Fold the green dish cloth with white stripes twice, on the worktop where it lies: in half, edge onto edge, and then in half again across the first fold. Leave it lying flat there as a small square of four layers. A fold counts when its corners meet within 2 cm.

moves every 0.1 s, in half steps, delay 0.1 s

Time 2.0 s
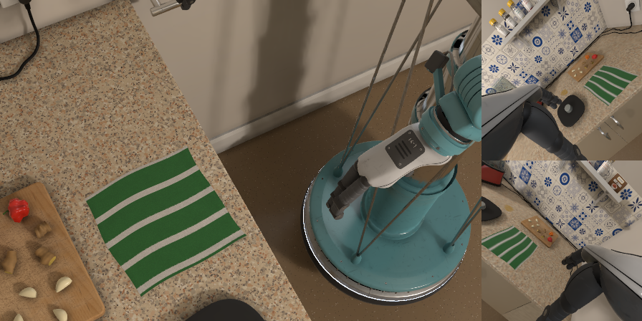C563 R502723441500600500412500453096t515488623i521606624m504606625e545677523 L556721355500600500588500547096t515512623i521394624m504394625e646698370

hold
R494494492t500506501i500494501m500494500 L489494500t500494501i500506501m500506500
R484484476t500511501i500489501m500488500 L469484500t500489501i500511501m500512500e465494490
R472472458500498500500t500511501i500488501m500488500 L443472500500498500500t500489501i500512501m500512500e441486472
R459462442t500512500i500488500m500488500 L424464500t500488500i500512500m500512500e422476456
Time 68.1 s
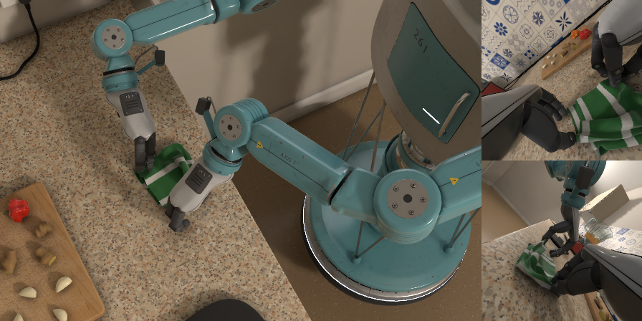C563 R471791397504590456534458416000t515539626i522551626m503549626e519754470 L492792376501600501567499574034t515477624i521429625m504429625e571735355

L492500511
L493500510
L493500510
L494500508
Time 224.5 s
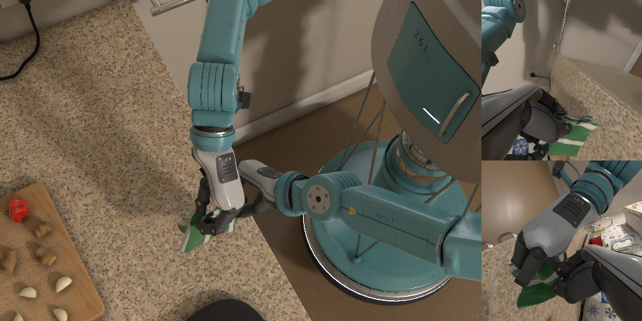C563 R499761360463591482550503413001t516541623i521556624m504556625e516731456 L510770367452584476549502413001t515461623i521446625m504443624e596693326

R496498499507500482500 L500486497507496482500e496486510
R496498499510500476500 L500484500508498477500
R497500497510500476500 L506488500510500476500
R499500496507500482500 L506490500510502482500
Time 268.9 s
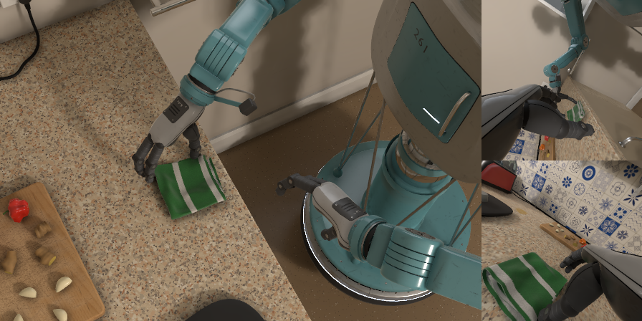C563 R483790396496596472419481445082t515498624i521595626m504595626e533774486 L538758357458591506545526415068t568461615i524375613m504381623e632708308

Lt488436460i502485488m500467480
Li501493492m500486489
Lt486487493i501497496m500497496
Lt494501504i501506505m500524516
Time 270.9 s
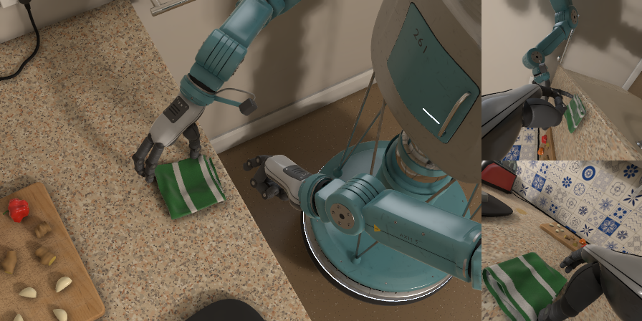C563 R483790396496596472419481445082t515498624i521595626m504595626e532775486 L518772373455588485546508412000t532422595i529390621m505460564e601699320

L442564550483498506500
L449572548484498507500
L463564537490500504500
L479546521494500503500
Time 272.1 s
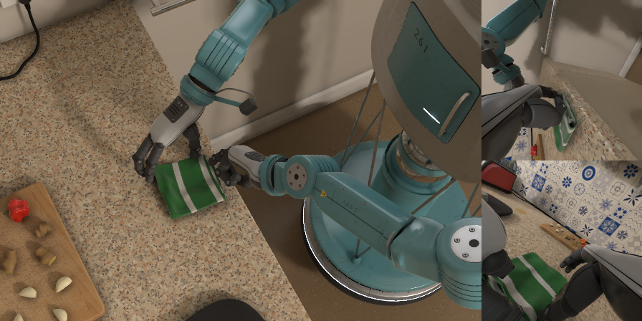C563 R483790396496596472419481445082t515498624i521595626m504595626e533774486 L506790383452584474547500412000t532422595i529390621m505460564e587719329

L500510500
L500506500
L500504500
L499502501
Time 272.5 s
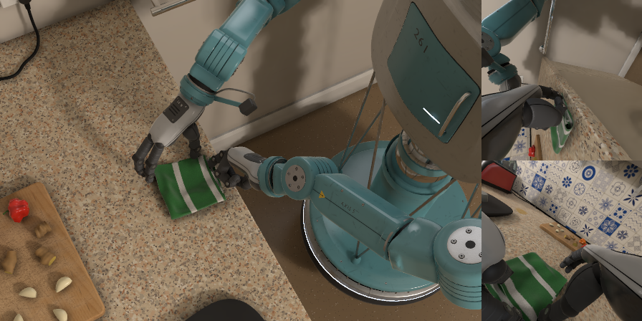C563 R483790396496596472419481445082t515498624i521595626m504595626e533774486 L506792384452584474547500412000t532422595i529390621m505460564e587720329

L497500503
L497500506
L497500506
L497500506
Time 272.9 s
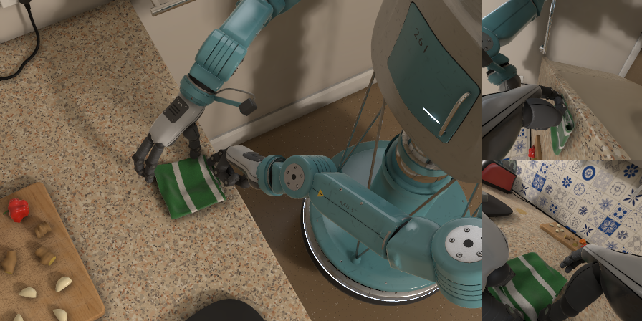C563 R483790396496596472419481445082t515498624i521595626m504595626e533774486 L506792384452584474547500412000t532422595i529390621m505460564e586721329

L497500506
hold
L499500501
hold
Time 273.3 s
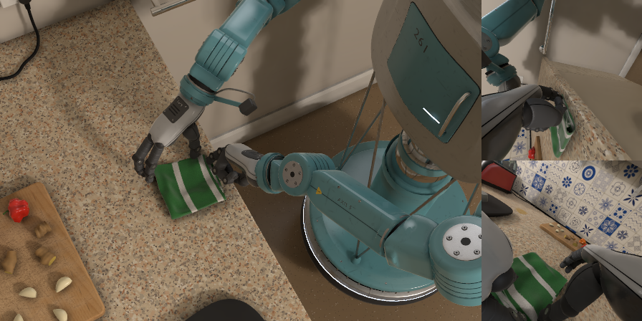C563 R483790396496596472419481445082t515498624i521595626m504595626e533774486 L505792385452584474547500412000t532422595i529390621m505460564e585721330

hold
L500502500
L500504500
L499504501
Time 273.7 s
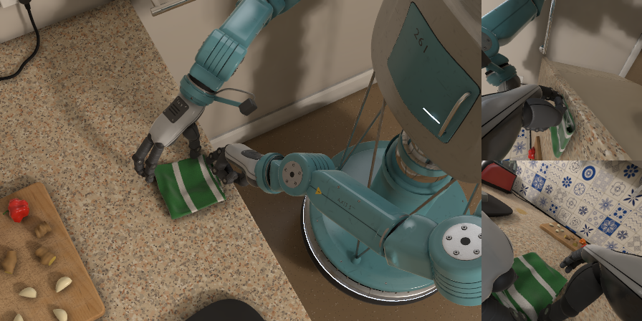C563 R483790396496596472419481445082t515498624i521595626m504595626e533774486 L505792385452584474547500412000t532422595i529390621m505460564e585721330

hold
L499502504
L497502506
L497502506
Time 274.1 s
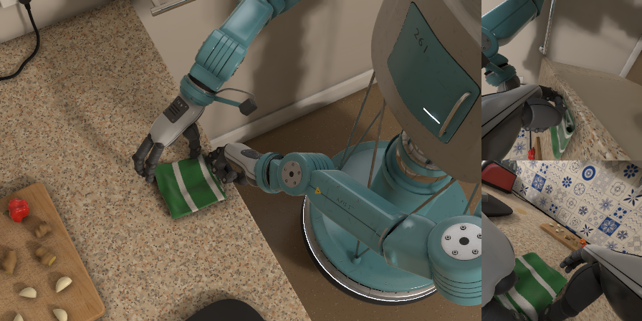C563 R483790396496596472419481445082t515498624i521595626m504595626e533774486 L505792386451584475547500412000t532422595i529390621m505460564e585721331

L497502503i500499500
L499502501
hold
hold
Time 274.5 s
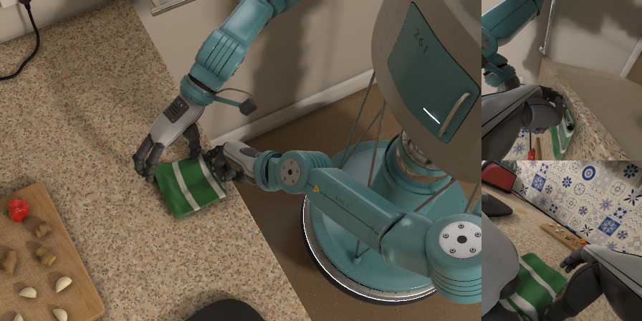C563 R483790396496596472419481445082t515498624i521595626m504595626e533774486 L504792386452584475547500412000t532422595i528389621m505460564e585721331

L500498500i501501500
R500496500 L500494500
R500492500 L499488499
R499488501 L500480500
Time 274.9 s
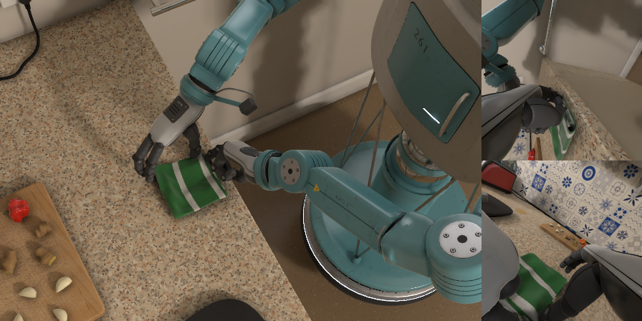C563 R483789396496596472419480445082t515498624i521595626m504595626e532774486 L505791386452584474547500412000t532422595i529390621m505460564e585720331

R497486503 L504470496
R496482504 L513460490
R492482506 L525450475
R487482507 L537446460e540446466
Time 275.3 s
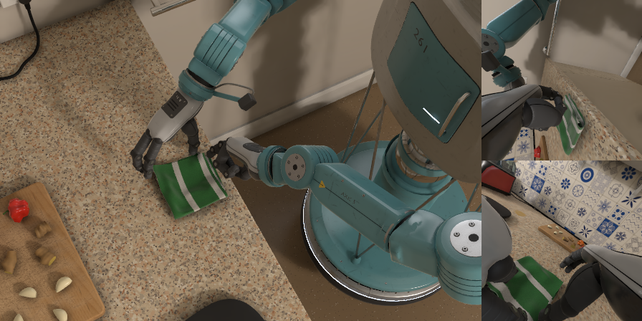C563 R482786397496596472419480445082t515498624i521595626m504595626e531773486 L507783384451584474547500412000t532422595i529390621m505460564e588714328

R487484510 L544446450e551442463
R489486509 L542452449
R490488507 L535462456
L527478467
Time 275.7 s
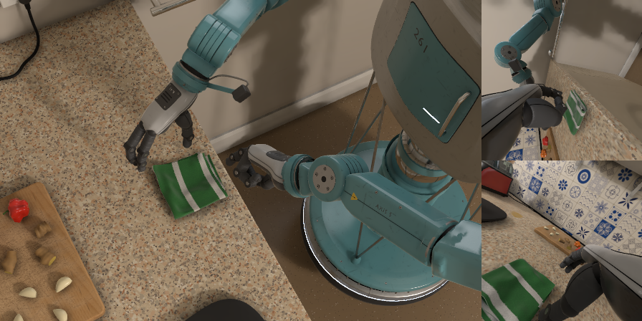C563 R480783399496596472419480445082t515498624i521595626m504595626e529771487 L516773374451584474547500412000t532422595i529390621m505460564e599704321

R496498501 L514488483
hold
hold
hold
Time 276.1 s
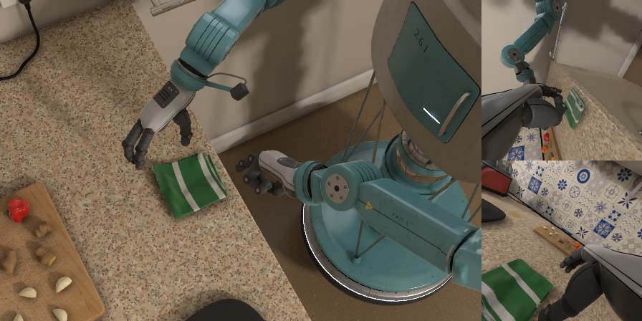C563 R479783399496596472419481445082t515498624i521595626m504595626e529771487 L518772372452584474547500412000t532422595i529390621m505460564e601702319

R506502500499498501500 L487510510
R513504499497498503500 L477522523
R518508499496498504500 L466538537
R521512496497496506500 L460548542
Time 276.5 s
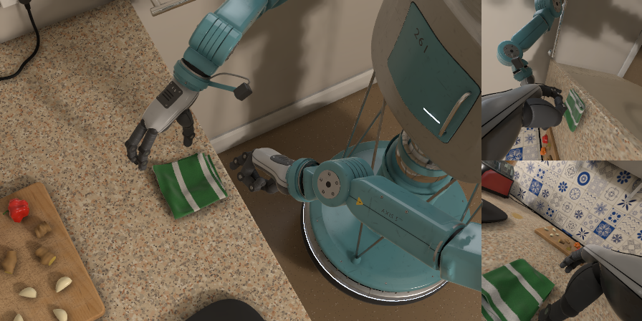C563 R482783399494595470420478445082t515498624i521595626m504595626e531772488 L514776376452584474547500412000t532422595i529390621m505460564e596706322

R520514497497496506500 L463556542
R518516496496496504500 L469560537
R511514497497498503500 L480550525
R506512497 L490534516
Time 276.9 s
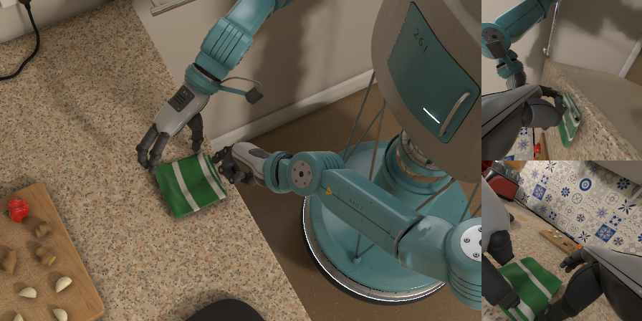C563 R485787398492594468422474443082t515498624i521595626m504595626e534775490 L507788383452584474547500412000t532422595i529390621m505460564e587717328

L497516506
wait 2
L500500500
hold
R500502500 L500504500
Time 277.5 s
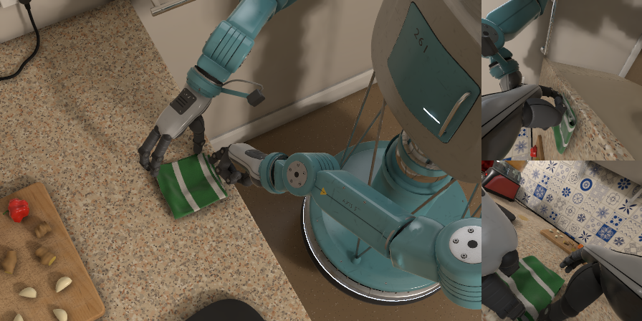C563 R485787398492594468422474443082t515498624i521595626m504595626e534775490 L507790384452584474547500412000t532422595i529390621m505460564e587719329

R500506500 L499508501
R500510500 L499510501
R499508501 L499510501
R499506501 L500508500
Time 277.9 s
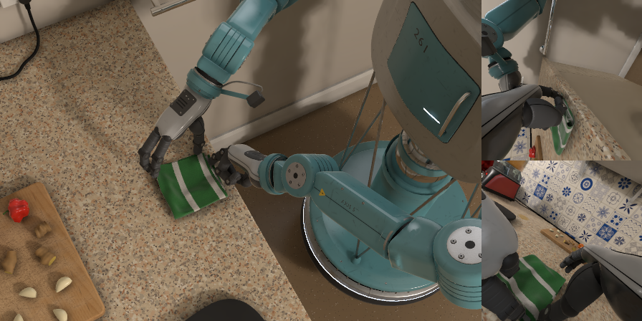C563 R485789398492594468422474443082t515498624i521595626m504595626e534776490 L506792384452584474547500412000t532422595i529390621m505460564e586721329

R500506500
L499504499
R503504500
L500502500
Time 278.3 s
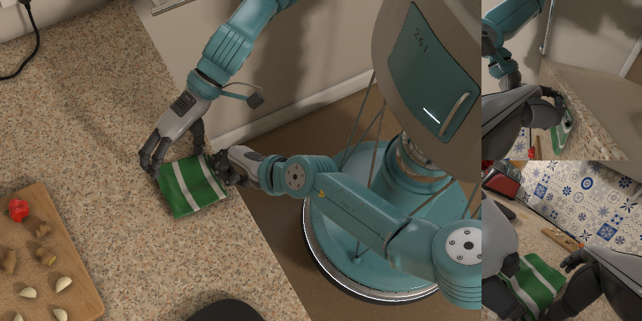C563 R485789398492594468422474443082t515498624i521595626m504595626e535776490 L506792384452584475547500412000t532422595i529390621m505460564e586721329

R504500501
R504500501
R506502500
R506500500
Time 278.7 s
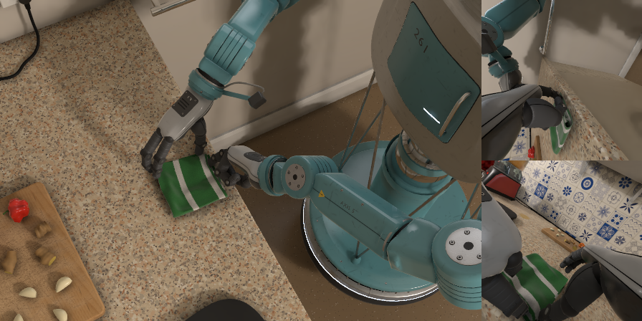C563 R486790398492594468422474443082t515498624i521595626m504595626e535776491 L506792384452584475547500412000t532422595i529390621m505460564e587721329

R506500500
hold
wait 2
L500498500
Rt500499500 L503494500
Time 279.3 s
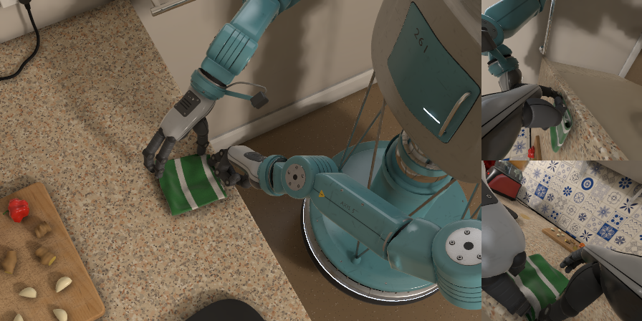C563 R487789398492594468422474443082t515498624i521595626m504595626e535777491 L506792384452584475547500412000t532422595i529390621m505460564e587721329

L506488500
L508482503
L513472499
L518462490e514464486
